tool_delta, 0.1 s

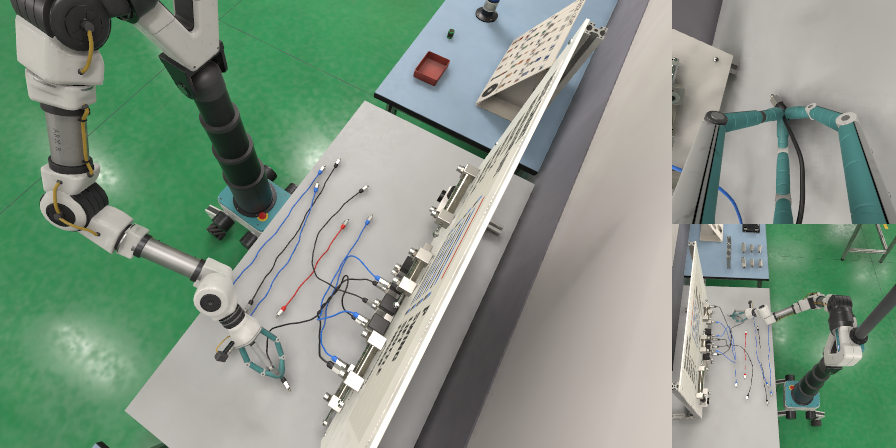R -134 1019 2, 48 65 -59, -42 76 49, 1, tips 0 -7 198, 6 4 199, -6 1 198. Base. Camera 1038, 2 92 39, 100 -2 0

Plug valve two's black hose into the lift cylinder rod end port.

R499504501500500500519t500518493i476486489m521490490 B500500500
